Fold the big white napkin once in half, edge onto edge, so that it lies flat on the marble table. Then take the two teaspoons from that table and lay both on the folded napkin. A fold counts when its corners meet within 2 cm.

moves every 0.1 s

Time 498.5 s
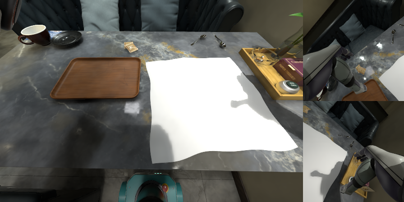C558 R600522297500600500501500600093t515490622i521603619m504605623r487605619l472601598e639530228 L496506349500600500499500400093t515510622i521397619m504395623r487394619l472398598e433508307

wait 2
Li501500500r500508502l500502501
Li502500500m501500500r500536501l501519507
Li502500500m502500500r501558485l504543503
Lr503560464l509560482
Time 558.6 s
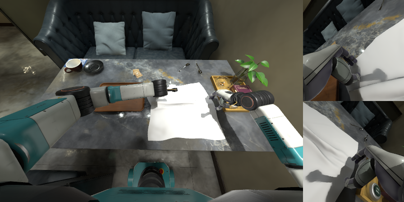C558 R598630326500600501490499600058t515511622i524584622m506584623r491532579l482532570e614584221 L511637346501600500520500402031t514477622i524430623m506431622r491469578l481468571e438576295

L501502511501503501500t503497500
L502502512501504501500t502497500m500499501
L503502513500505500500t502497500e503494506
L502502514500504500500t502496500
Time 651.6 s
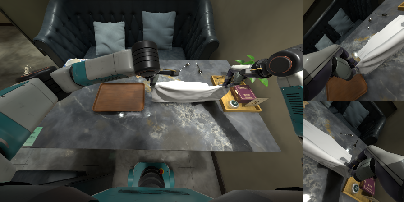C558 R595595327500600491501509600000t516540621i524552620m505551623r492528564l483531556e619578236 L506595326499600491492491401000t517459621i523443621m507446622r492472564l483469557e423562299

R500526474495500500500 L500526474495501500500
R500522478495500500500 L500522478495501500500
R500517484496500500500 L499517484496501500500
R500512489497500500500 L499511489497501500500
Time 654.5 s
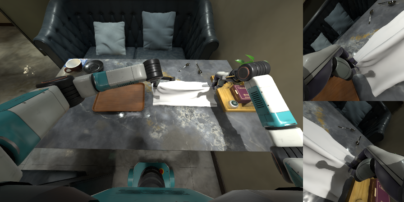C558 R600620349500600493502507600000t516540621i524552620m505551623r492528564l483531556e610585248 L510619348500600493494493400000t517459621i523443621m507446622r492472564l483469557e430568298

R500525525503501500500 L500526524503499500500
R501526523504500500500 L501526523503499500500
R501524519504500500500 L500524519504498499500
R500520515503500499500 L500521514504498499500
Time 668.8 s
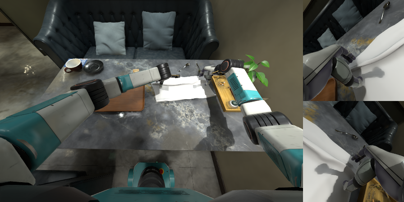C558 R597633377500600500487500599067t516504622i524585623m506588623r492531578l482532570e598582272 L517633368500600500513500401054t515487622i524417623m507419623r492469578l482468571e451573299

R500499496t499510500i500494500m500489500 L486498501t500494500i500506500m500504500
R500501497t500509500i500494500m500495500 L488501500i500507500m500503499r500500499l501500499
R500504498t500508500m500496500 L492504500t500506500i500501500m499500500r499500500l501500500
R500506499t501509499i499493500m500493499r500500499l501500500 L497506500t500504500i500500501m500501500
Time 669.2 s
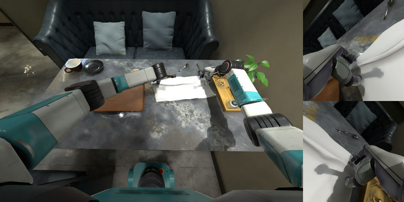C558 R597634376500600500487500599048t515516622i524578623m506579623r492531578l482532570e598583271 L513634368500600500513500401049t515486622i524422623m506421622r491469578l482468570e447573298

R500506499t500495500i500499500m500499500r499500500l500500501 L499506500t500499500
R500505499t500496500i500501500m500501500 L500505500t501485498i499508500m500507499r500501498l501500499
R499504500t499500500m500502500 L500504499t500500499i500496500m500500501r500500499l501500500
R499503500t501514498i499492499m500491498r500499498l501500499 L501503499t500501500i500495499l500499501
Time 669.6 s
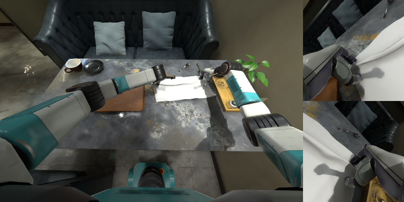C558 R597636376500600500487500599047t515515622i524577623m506578623r491531578l481532571e597583271 L512636368500600500513500401043t515481621i523422624m506424623r491469578l482468570e447574298

R500501500t500499500i500501500m500499500r500500499l501500500 Li500497500m500497501
Rt500498500i500502500m500502500 Lt501486498i499511499m500508498r500500498l501500499
Rt500508499i500496500m500497500r500500499l501500500 Lt500502500i500507500m500500499r500500499l501500500
Rt502523494i499487498m499488497r500499496l501499497 Lt500503501i500499500m500498500
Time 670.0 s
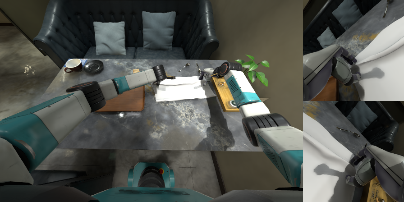C558 R597636376500600500487500599035t515523621i523573623m506573622r491531578l482532570e597583271 L513636368500600500513500401037t516479621i523428623m506425622r491468577l482468570e447574298

Rt502523494i499487499m499487497l502499496 Lt499505501i501495500m500496501
Rt501511497m500492498r500499496 Lt500502500i500496500m500498500
Rt499499502m500498501r500499496l502500496 Li500498500m500499500
Rt499494504r500499496l502500496 Lt500501500
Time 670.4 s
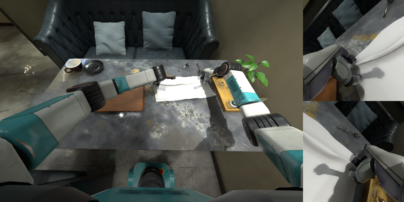C558 R597636376500600500487500599011t516537618i523563622m506563621r491530573l483531564e597583271 L513636368500600500513500401045t515483622i523422623m506422623r491468578l482468570e447574298

Rt499493503i501501501r500499496l501500496
Ri501500501m500500501r500499496l501500497
Rt499497501r500499496l500500499
Rt499493502i500506501m501505502r500502507l499502510
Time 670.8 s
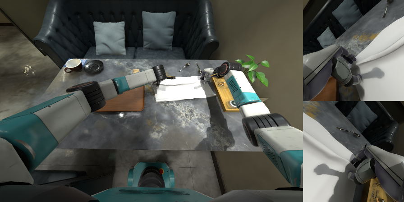C558 R597636376500600500487500599017t515531621i523563623m506564622r492529570l483531561e597583271 L513636368500600500513500401046t515483622i523422623m506422623r491468578l482468570e447574298

Rt499491501i500510500m501509501l499502510
Rt500489501i500512500m500512501r500502505
Rt500490500i500510499m500513500r500501502
Ri500506500m500510500
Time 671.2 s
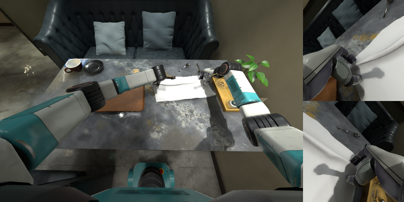C558 R597636376500600500487500599043t515519622i523577623m506577623r492531578l482532570e597583271 L513636368500600500513500401046t515483622i523422623m506422623r491468578l482468570e447574298

Rm500507500
hold
hold
R500499499
R500498499t500502500i500498500 L500499500t500498500i500502500m500502500
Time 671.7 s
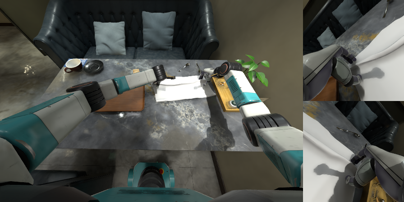C558 R597636376500600500487500599048t515517622i523578623m506582623r492531578l482532570e597583271 L513636368500600500513500401046t515483622i523422623m506422623r491468578l482468570e447574298

R500498500t500505500i500495500m500496500 Lt500495500i500505500m500505500
Ri500495500m500495500
Ri500494500m500495500 Lt500496500i500506500m500505500
Rt500502500i500493500m500495500 L500499499t500496500i500506500m500505500
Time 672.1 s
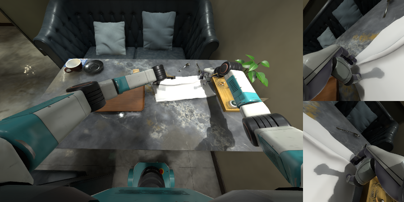C558 R597636376500600500487500599037t515522622i523572623m506577623r492531578l482532570e598583271 L513636368500600500513500401035t515478622i523429623m506428623r491468578l482468570e447574298

Ri500493500m500495500 Li500506500m500505500
Rt500503500i500493500m500495500 Lt500496500i500507500m500505500
Ri500493499m500495500 Lt500496500i500506500m500505500
Rt500503500i500494499m500495500 Lt500495500i500507499m500505500
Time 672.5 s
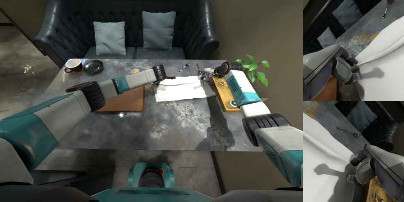C558 R597636376500600500487500599027t515524622i524562623m506570623r492531578l482532570e597583271 L513636368500600500513500401023t515473622i523437623m506434623r491468578l482468570e447574298

Rt500504500i500495499m500495500 Lt500495500i500506499m500505500
Ri500498500m500495500 Lt500495500m500505500
Rt500504500m500495500 Lt500495500i500503499m500505500
Rt500504500i500499500m500495500 Lt500495500i500504499m500505500
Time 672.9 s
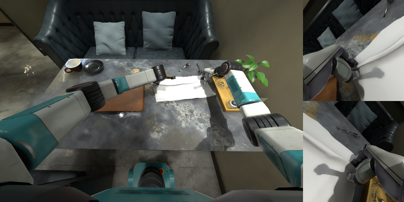C558 R597636376500600500487500599018t515529622i524560622m506564623r492531578l482532570e597583271 L513636368500600500513500401011t516467622i523443622m506441623r491468578l482468570e447574298

Rt500504500i500497499m500495500 Lt499495500m500505500
Rt500504500i500496499m500495500 Lt499495500i500498501m500505500
Rt500504500m500495500 Lt500495500i500499500m500505500
Rt500504500i500502501m500495500 Lt500495500i500502499m500505500
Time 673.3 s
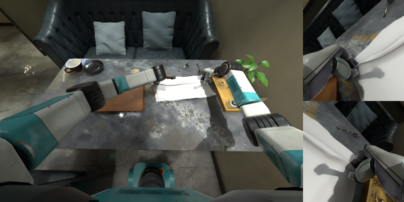C558 R597636376500600500487500599008t515533622i524556621m506558623r492531578l482532570e597583271 L513636368500600500513500401002t515462622i524443622m506447623r491468578l482468570e447574298

Rt500504500i500502500m500495500 Lt500494500i500502500m500505500
Rt500504500i500498499m500495500 Lt500494500i500497501m500506500
Rt500504500i500499500m500495500 Lt500493499
Rt500504500i500503501m500495500 Lt500497499i500501500
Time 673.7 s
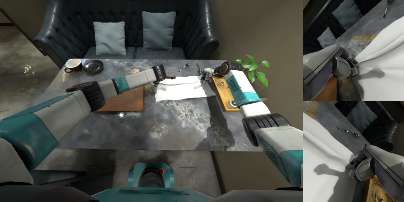C558 R597636376500600500487500599001t515538622i524556622m506552623r492531578l482532570e597583271 L513636368500600500513500401001t515461624i524441622m507448625r491468578l482468570e447574298

Rt500504500m500495500 L499500500t500497498i500504499m499504498
Rt500505500i500499500
Ri500496499 Li500504499
Rt499507499 Li500504499
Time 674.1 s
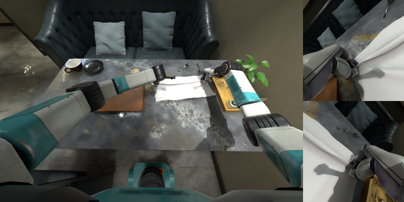C558 R597636376500600500487500599000t516539623i524556622m507551625r492531578l482532570e597583271 L512636368500600500513500401000t515462623i524445621m506449624r491468578l482468570e447574298

Rt499503499i500496499 Li500504499
Li500505498
Ri500496499 Lt500495498i499502499m500504498
Ri500495499 Lt501489496i498503499m499507497r500501499l501500500
Ri500495498 Lt502484494i498505498m499509495r501501496l501501497
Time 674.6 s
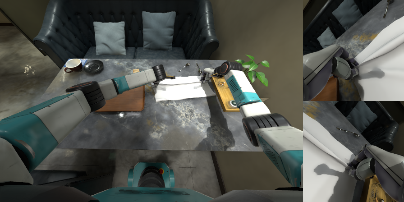C558 R597636376500600500487500599000t515538623i524553621m507551624r492531578l482532570e597583271 L512636368500600500513500401000t515462623i524447621m506449624r491469578l482468570e447574298

Rt500506498i499498500m500495498 Lt502482493i498507498m499511495l502501496
Rt500511496i498497499m499493497r500499498l501500499 Lr500501496
Rt501516493i498494498m499490495r500499496l501499496 Lr500501496l502500496
Rt501518492i498493497 Lr500501496l501500496
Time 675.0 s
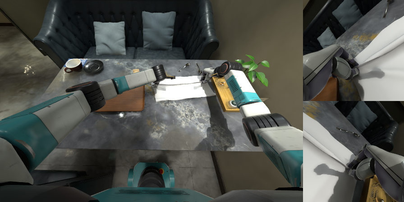C558 R597636376500600500487500599000t516539623i524552620m507550624r492531577l482532569e597583271 L512636368500600500513500401000t516462623i523448620m509449625r492470573l483469565e447574298

Rt501518493r500499496l502499496 Lr500501496l501501496
Rm497490495r500499496l502500496 Lr500501496l501500496
Ri498494498r500499496l501500496 Lr500501496l501500496
R500496500r500499496l501499496 L501496500r500501496
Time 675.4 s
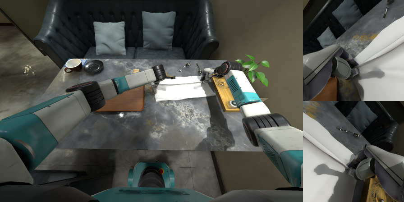C558 R597636376500600500487500599000t517539623i524552620m508550624r492530572l484531563e597583271 L512636368500600500513500401000t516462623i523448620m509449625r492471569l484469560e447574298

R499492499r500499496l500499496 L501492499r500500496l500500498
R500488498r500499496l500500496 L501489498r500500496
R500487497r500499496 L500487498e495494504
R501486497r500499496l500500498 L500485497r500500497e494493504
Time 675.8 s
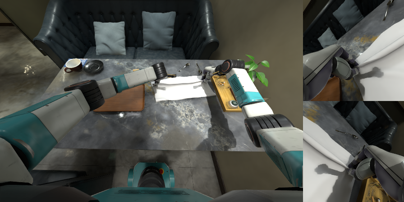C558 R597632375500600500487500599000t516539623i524552620m508550624r492528568l483531558e599583270 L513632367500600500513500401000t516462623i523448620m509449625r492472565l483469557e446573299

R501486496r500500496 L500486497
L500491497
R500497499
Rr500501498
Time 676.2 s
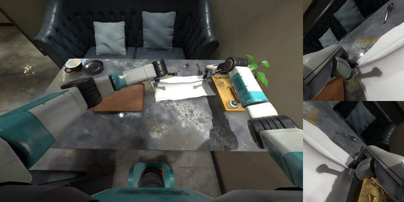C558 R597628374500600500487500599000t516539623i524552620m508550624r492528565l483531557e600582269 L513628367500600500513500401000t516462623i523448620m509449625r492472564l483469557e445571299

hold
hold
hold
hold
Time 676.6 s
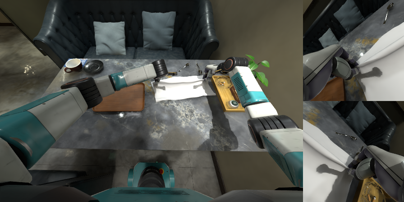C558 R597628374500600500487500599000t516539623i524552620m508550624r492529564l483531557e600582269 L513628367500600500513500401000t516462623i523448620m508449625r492472564l483469557e445571299

hold
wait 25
R500494495499500500500 L501493494
R501487490 L501486488
R503481484 L502478483499500499500
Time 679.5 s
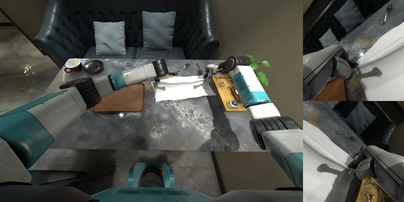C558 R598625372500600499487501599000t516539623i524552620m508550624r492529564l483531557e602582267 L513625364500600500513500401000t516462623i523448620m508449625r492472564l483469557e443571299

R503477479499500500500 L503472477
R503474476498500500500 L504469473498500500500
R503474473498500500500 L504470469e494493503
R505477469498500500500 L505475465498500500500e495496502
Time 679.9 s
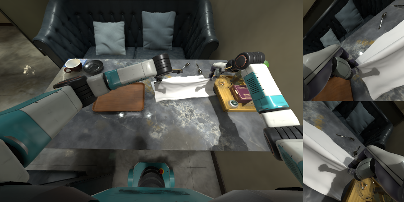C558 R599615362501600498487503599000t516539623i524552620m508550624r492529564l483531557e609580259 L515613352501600498513498401000t516462623i523448620m508449625r492472564l483469557e440569300

R506483466 L506483460e498502499
R506493463498500500500 L507496457498500500500e501508495
R506501462 L507505457
R506505465498500501500 L507509460498500500500
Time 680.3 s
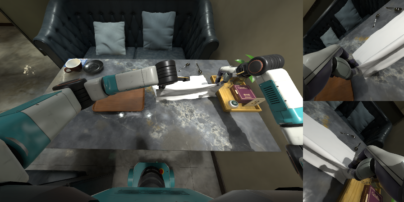C558 R602611346501600496487504599000t516539623i524552620m508550624r492529564l483531557e617579245 L518610335501600496513496401000t516462623i523448620m508449625r492472564l483469557e439572298

R506506470498500501500 L506509467
R504505478498500500500 L504508476498500501500
R502503487 L502505484
R500500499 L501501497
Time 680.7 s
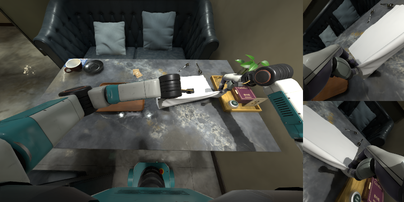C558 R603613337501600494487506599000t516539623i524552620m508550624r492529564l483531557e620577236 L520613323501600494513494401000t516462623i523448620m508449625r492472564l483469557e441577295

R499497510 L499498510
R497496521501500500500 L496495522501500500500e496490507
R495496528 L495495528e495488508
R494500531502500500500 L494500532502500500500e496491506
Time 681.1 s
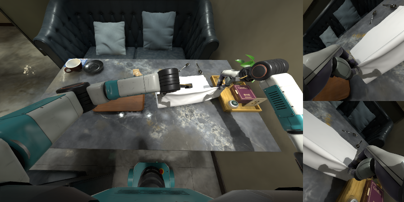C558 R602612345501600495487506599000t516539623i524552620m508550624r492529564l483531557e618578244 L518612331500600495513495401000t516462623i523448620m508449625r492472564l483469557e440574297

R495505532 L494506533e497494503
R494513530502500500500 L495513531502500500500e498497501
R495518528 L495518528
R496521523502500500500 L496521523502500500500
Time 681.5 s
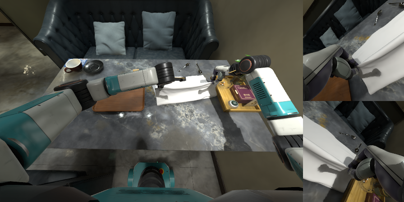C558 R600617358501600496487504599000t516539623i524552620m508550624r492529564l483531557e611581256 L516617345500600497513497401000t516462623i523448620m508449625r492472564l483469557e439572298

R497520520503500500500 L497521519502500500500
R497517513 L498517513502500500500
R498511508 L498511509
R499505504501500500500 L499505504
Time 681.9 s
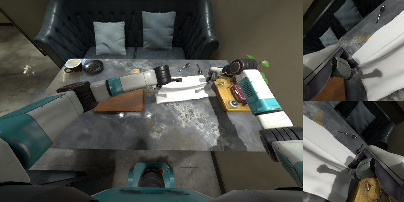C558 R599625365500600499487501599000t516539623i524552620m508550624r492529564l483531557e606583260 L515625352500600499513499401000t516462623i523448620m508449625r492472564l483469557e441574297

hold
R500500499501500500500 L500500499501500500500
hold
hold
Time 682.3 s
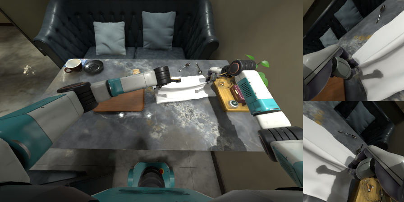C558 R599625365500600500487500599000t516539623i524552620m508550624r492529564l483531557e606583260 L515625352500600500513500401000t516462623i523448620m508449625r492472564l483469557e441574297

hold
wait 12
R501493495 L501494493
R502486489 L502487486
R503481483 L503481479
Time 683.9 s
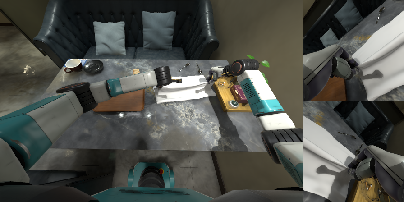C558 R599622363500600500487500599000t516539623i524552620m508550624r492529564l483531557e608583258 L515623349500600500513500401000t516462623i523448620m508449625r492472564l483469557e440574297

R504479479 L504479474e496497502
R504479478 L505479473
R503481479 L504481475
R502487484 L503486481
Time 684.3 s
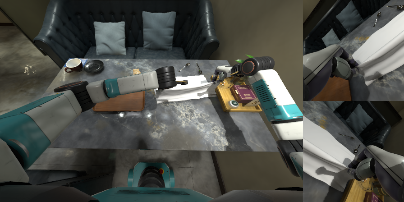C558 R601613354501600500487500599000t516539623i524552620m508550624r492529564l483531557e614580250 L517614338500600500513500401000t516462623i523448620m508449625r492472564l483469557e439573297

R502492489 L503491488
R501499499 L502498499
R499506509 L499506509
R497513518 L496514519
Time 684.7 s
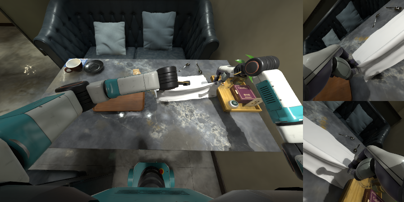C558 R601613353500600500487500599000t516539623i524552620m508550624r492529564l483531557e614580250 L518613337500600500513500401000t516462623i523448620m508449625r492472564l483469557e439573297

R496518523 L495518524
R495520524 L495521523e499499500
R496521521 L496521520
R497517515 L497517515
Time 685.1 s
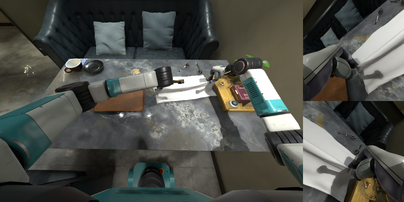C558 R599622363500600499487501599000t516539623i524552620m508550624r492529564l483531557e608582259 L516622347500600500513500401000t516462623i523448620m508449625r492472564l483469557e440574297

R498512509 L499512509
L499505504
R500501500
hold
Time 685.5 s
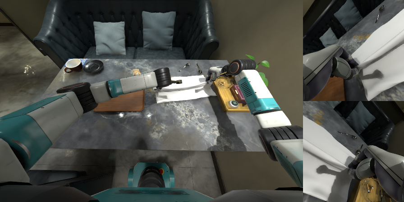C558 R599625366500600500487500599000t516539623i524552620m508550624r492529564l483531557e606583261 L515625350500600500513500401000t516462623i523448620m508449625r492472564l483469557e440574297

hold
L500500500
hold
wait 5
R501494494499500500500 L501494494499500500500
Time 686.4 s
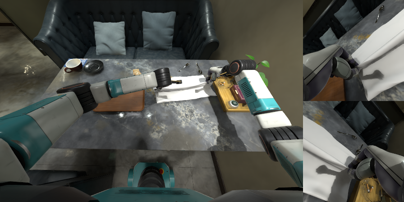C558 R599625365500600499487501599000t516539623i524552620m508550624r492529564l483531557e606583260 L515625349500600500513500401000t516462623i523448620m508449625r492472564l483469557e440574296

R502488488498500500500 L502489488
R503483482498500500500 L503484482498500499500
R504481477498500500500 L503481476497500499500
R504481473497500500500 L504480473497500500500
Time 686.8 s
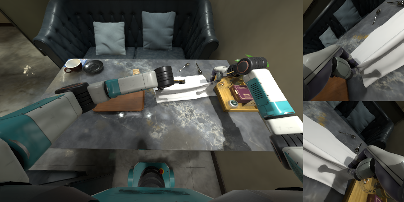C558 R600618357501600497487503599000t516539623i524552620m508550624r492529564l483531557e611581255 L517618341501600497513496401000t516462623i523448620m508449625r492472564l483469557e439574296

R504482471496500500500 L504482471497500500500e501498502
R505487468496500500500 L505488468497500500500e501501500
R506494466497499500500 L505496466497500500500e503506496
R505499469497499499500 L505502469496500500500
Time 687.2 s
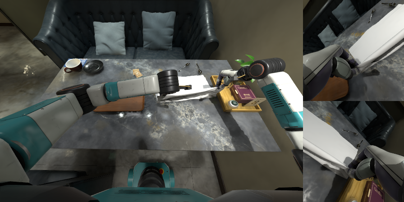C558 R603613343501600492487508599000t516539623i524552620m508550624r492529564l483531557e618578244 L519614327501600492513492401000t516462623i523448620m508449625r492472564l483469557e440575296

R504501475497500499500 L504504475496500500500
R503502482497501500500 L502505482
R503502488497500500500 L501503489498500500500
R501500497499500500500 L500500498500500500500
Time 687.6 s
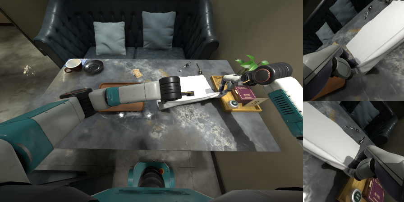C558 R604614336502599488487512598000t516539623i524552620m508550624r492529564l483531557e621576238 L520615320501599489513489401000t516462623i523448620m508449625r492472564l483469557e441578294

R499497507502500501500 L499496507502500500500
R497495516504500501500 L498493516503500501500
R496494522504500500500 L497492522504500501500
R496496526504500500500 L496493525505500500500e496489508
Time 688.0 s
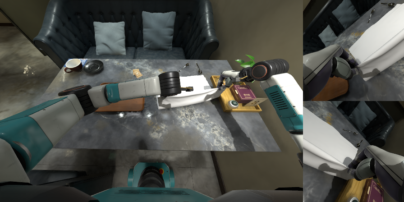C558 R603612343501600494487506599000t516539623i524552620m508550624r492529564l483531557e619577242 L519613328501600494513494401000t516462623i523448620m508449625r492472564l483469557e440576295

R495498527505500501500 L495495527505500500500
R495504526506500501500 L495503527505500500500
R496510525505500500500 L496510525505500501500
R496515523505500500500 L496515523505500501500
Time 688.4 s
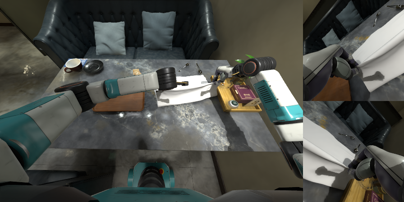C558 R601615355500600501487499599000t516539623i524552620m508550624r492529564l483531557e614580250 L517615340499600501513501401000t516462623i523448620m508449625r492472564l483469557e439573297

R496518522505500501500 L497518521505500500500
R497519519505500501500 L497519518505500500500
R497517516506500500500 L497518516505501500500
R498513512505500500500 L498514513504501500500
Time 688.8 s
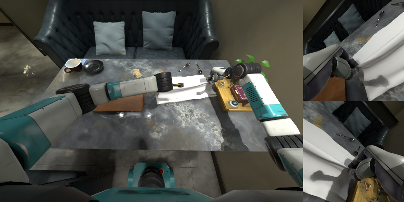C558 R599623363499600508487492599000t516539623i524552620m508550624r492529564l483531557e609583254 L516623348499600508512508401000t516462623i523448620m508449625r492472564l483469557e439575296

R498509507503500500500 L498509508504500500500
R500505503502500500500 L499504503
R500501501
hold
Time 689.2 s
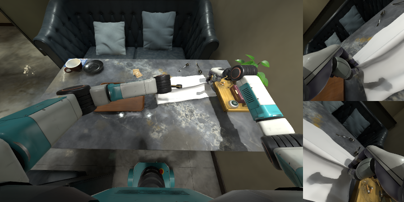C558 R599625365499599510487489599000t516539623i524552620m508550624r492529564l483531557e607585255 L515625349499599511512511401000t516462623i523448620m508449625r492472564l483469557e439576295

hold
hold
hold
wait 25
R500504498504500501500 L500504499504500501500e501500500
